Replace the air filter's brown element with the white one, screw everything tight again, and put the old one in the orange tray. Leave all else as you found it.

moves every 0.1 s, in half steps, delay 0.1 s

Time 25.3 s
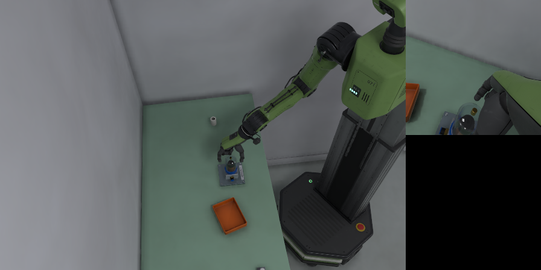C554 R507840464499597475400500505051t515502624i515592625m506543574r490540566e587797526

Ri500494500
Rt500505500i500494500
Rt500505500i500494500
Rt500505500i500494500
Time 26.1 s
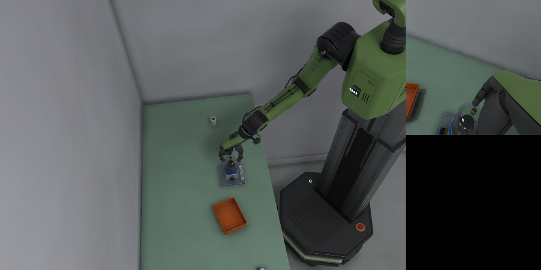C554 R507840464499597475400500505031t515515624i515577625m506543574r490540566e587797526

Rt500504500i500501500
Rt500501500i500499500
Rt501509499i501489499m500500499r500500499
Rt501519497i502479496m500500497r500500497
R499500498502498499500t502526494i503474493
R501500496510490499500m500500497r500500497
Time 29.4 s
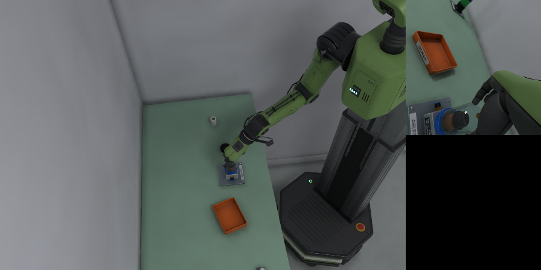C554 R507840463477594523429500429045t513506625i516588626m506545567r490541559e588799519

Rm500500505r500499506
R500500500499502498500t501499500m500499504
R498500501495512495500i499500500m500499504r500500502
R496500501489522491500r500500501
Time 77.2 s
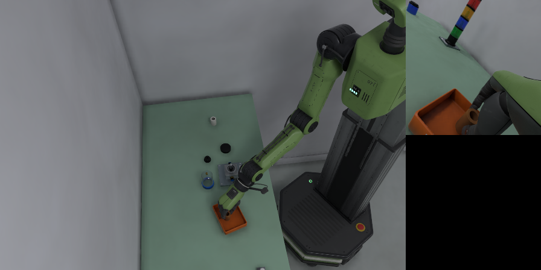C554 R500861411480597483426474438016t515523624i516563626m507545562r490543556e580798480

Rt500498500i500502500
Rt500497500i500503500
Rt500496500i500504500
Rt500490500i500514500m500499505r500498504
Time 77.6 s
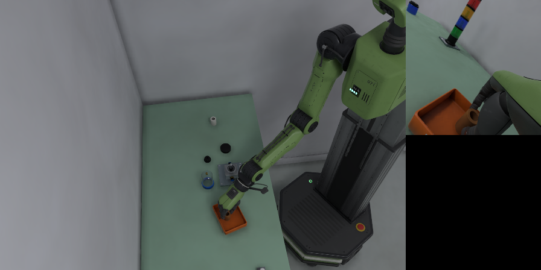C554 R500861411480597483426474438022t515519625i516567626m507545563r490543556e580798480

Rt500494500i499512500m500498507r500499505
Rt500498500m500498507r500499506
Rm500500506r500499506
Rm500500505
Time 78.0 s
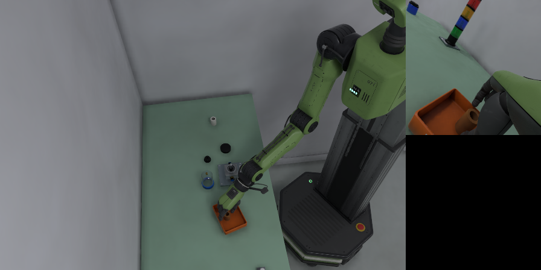C554 R500861411480597483426474438030t515515625i515578626m507543571r490541563e580798480

Rr500499503
R499496498
R499472498
R500444500
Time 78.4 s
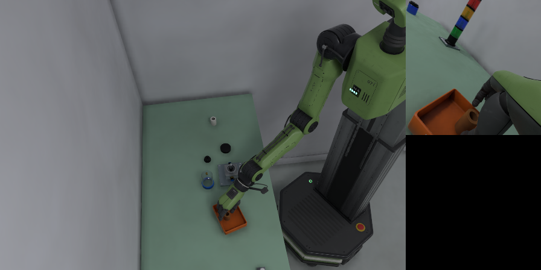C554 R500859411480597483426474438030t515515625i515578626m507543574r490540566e580798480

R501418502
R498402509
R487412537500506500500
R476438569499514502500
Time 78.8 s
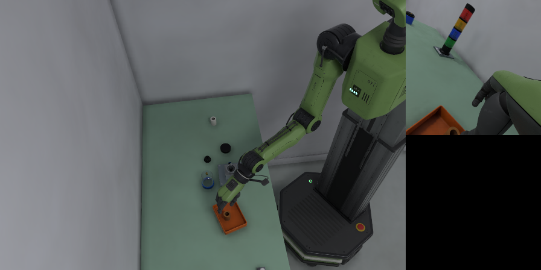C554 R498839416479596484424473441030t515515625i515578626m507543574r490540566e583799484

R470470593499518502500
R467490605497520503500
R466500607497520503500
R464500608499520502500
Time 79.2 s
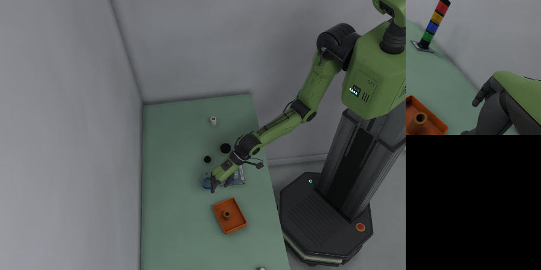C554 R492836435475596485418471451030t515515625i515578626m507543574r490540566e581800501

R464500608499518504500
R464500608499518504500
R464500608499516504500
R464500608499516504500
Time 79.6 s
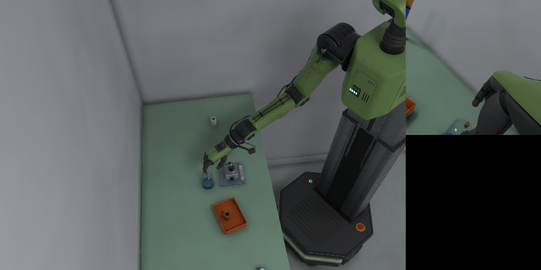C554 R485836457471595487413468462030t515515625i515578626m507543574r490540566e577797520

R466500601499512504500
R468498588499510504500
R480498553
hold
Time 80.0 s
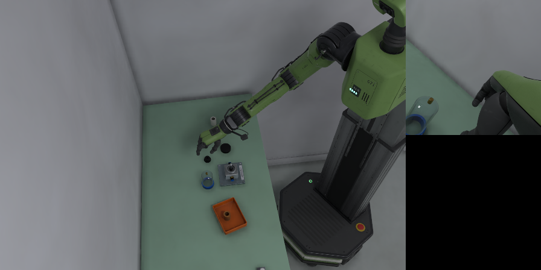C554 R479836475467594488411466469030t515515625i515578626m507543574r490540566e574790534

hold
hold
hold
B500500499
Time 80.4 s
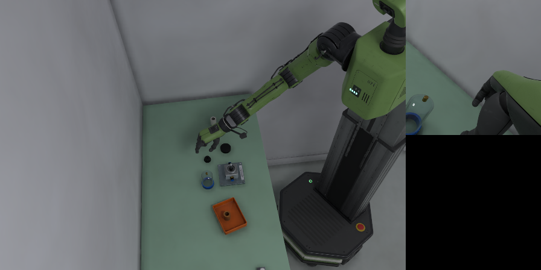C554 R479836475467594489411465469030t515515625i515578626m507543574r490540566e573790534

B500500491
B500500475
R501500502500502500500 B500500457
B500500444
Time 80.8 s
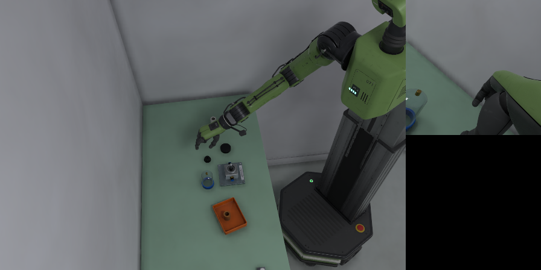C554 R479836485467594491409466475030t515515625i515578626m507543574r490540566e577790538

R501500504 B500500435
R501500504500500500500 B500500432
B500500434
B500500443
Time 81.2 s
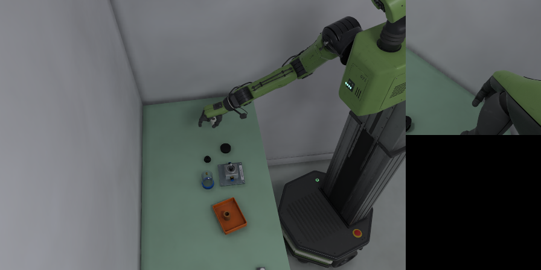C554 R484836516466594498406466493030t515515625i515578626m507543574r490540566e590790549

R499498498 B500500456
R499500496 B500500472
hold
R496500495
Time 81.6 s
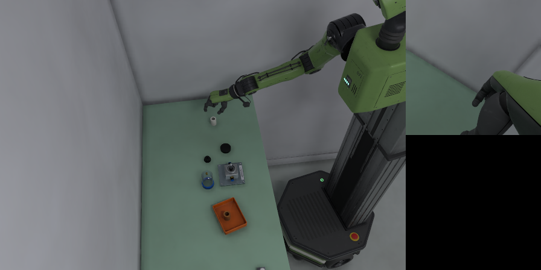C554 R489836529466594501406466502030t515515625i515578626m507543574r490540566e597790552

hold
hold
hold
hold
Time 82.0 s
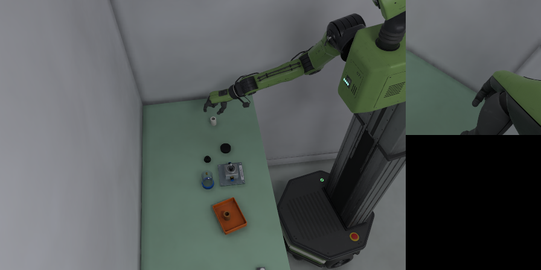C554 R488836528466594501406466502030t515515625i515578626m507543574r490540566e597790552

R501520512t500495500i500505500
R501544527
R502568537
R502580537
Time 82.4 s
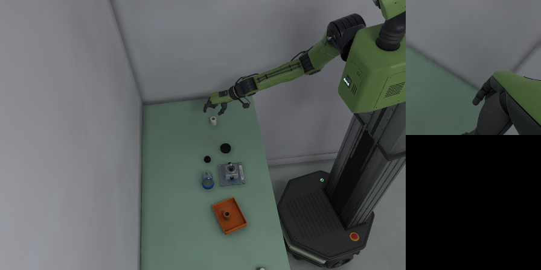C554 R488845533466594501406466501037t514511625i515583626m507543574r490540566e597790552

R501582525500498500500
R499570511
R499552502
R498534501
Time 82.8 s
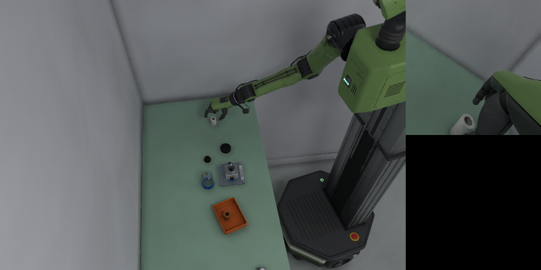C554 R488860536466594500406466501037t514511625i515583626m507543574r490540566e594793546

R500518500
hold
hold
hold
Rt500506500i500497500
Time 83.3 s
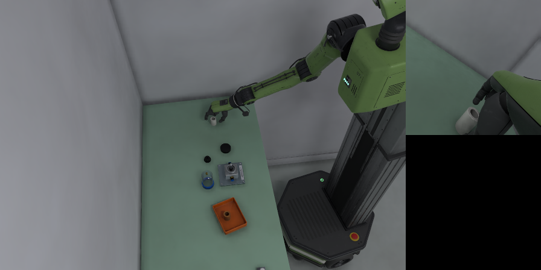C554 R488862536466594500406466500037t514511625i515583626m507543574r490540566e593793545

hold
Ri500496500
Rt500504500i500495500
Rt500504500i500494500
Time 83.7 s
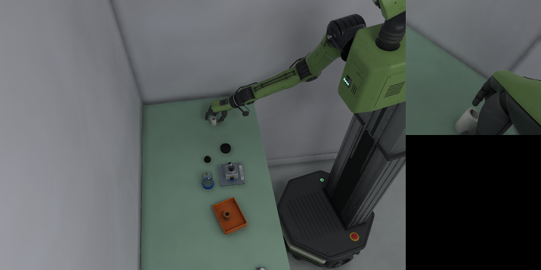C554 R488862536466594500406466500029t515517625i515578626m507543574r490540566e593793545

Ri500494500
Rt500504500i500493500
Rt500504500i500492500
Rt500505500i500492500
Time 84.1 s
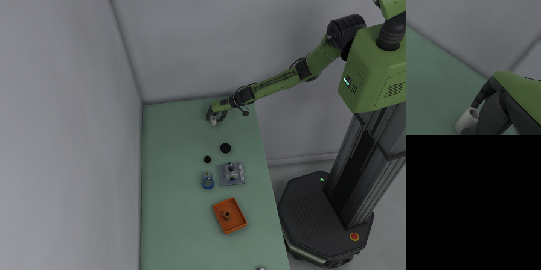C554 R488862536466594500406466500018t515522625i515568626m507543574r490540566e593793545

Rt500505500i500492500
Rt501505500i501492500
Rt501503499i501495498
Rt501507498i502491497m500500498r500500499
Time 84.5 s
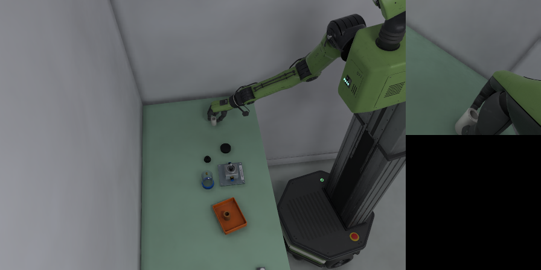C554 R488862536466594500406466500015t515524625i515564627m507543574r490540566e593793545

Rt501512497i502489496m500500497r500500497
R500486500i501490497m500500497
R500462500m500500497r500500497
R500432500m500500497r500500497
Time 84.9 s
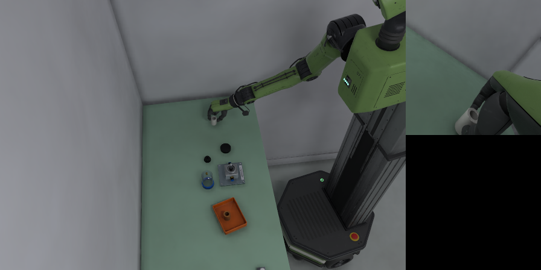C554 R488858537466594500406466501014t515524624i515563625m507543571r490540563e594793547

R501410498500504500500m500500497
R505400488m500500497r500500497
R510404468
R522428444500496500500m500500497r500501497
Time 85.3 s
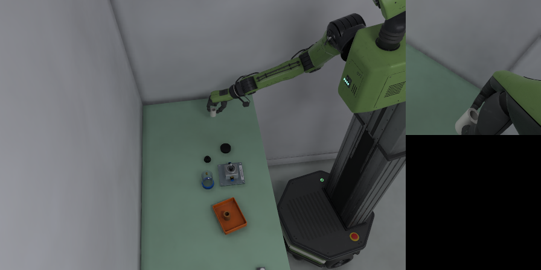C554 R489839534466594501406466502014t515524624i515563625m507543567r490540559e598788555

R531458419500488500500
R537484402500484500500m500500497
R538494398500482500500m500501498r500501499
R540500398500482500500
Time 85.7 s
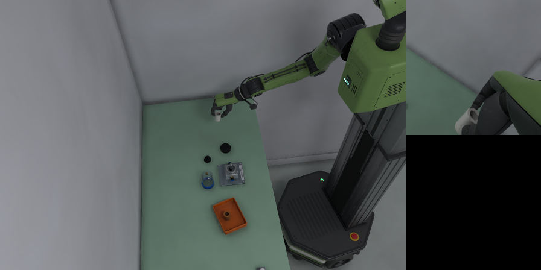C554 R496833515466594498406466493014t515524624i515563625m507544564r490541557e603793547

R540502398500482500500
R539502400498484501500m500501499r499501499
R536502407498484501500
R526500430500488500500
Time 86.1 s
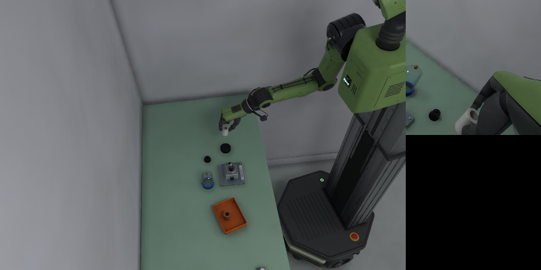C554 R504833495466594493408466482015t515524624i515563625m507545563r489543556e610799531

R513500465
hold
R501502498
hold
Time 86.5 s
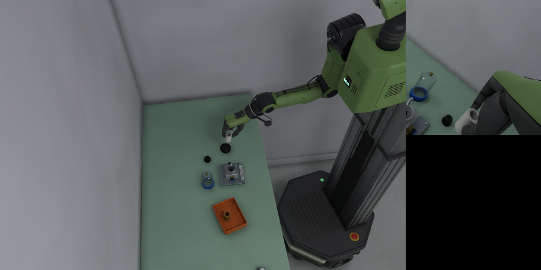C554 R505833491467594493408466479015t515524624i515563625m507545562r489543556e612800527

B500500505
B500500519
R499500498 B500500538
B500500551
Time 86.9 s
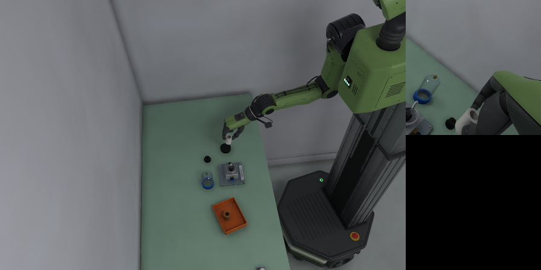C554 R505833484467594491410466475015t515524624i515563625m507545562r489543556e609800525

B500500552
R499500498 B500500542
B500500523
R502500501
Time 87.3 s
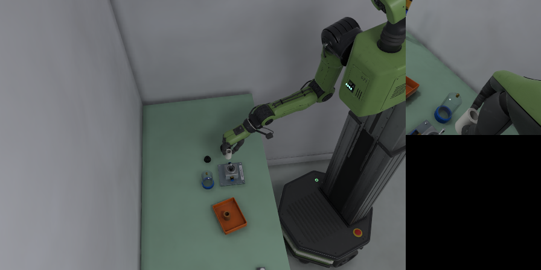C554 R504833467469594487413466464015t515524624i515563625m507545562r489543556e603800521

R501500504
hold
hold
hold
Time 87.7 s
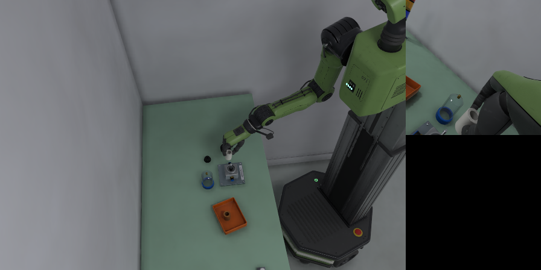C554 R505833468468594487413466464015t515524624i515563625m507545562r489543556e603800522

R508506483504500491500
R516510469506498484500
R511506474505498488500
R505502488503498495500
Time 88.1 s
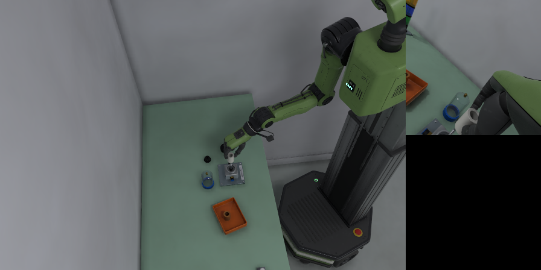C554 R507835464475596490411473463015t515524624i515563625m507545562r489543556e603801516

hold
hold
R498520501499500498500
R497544497501500496500
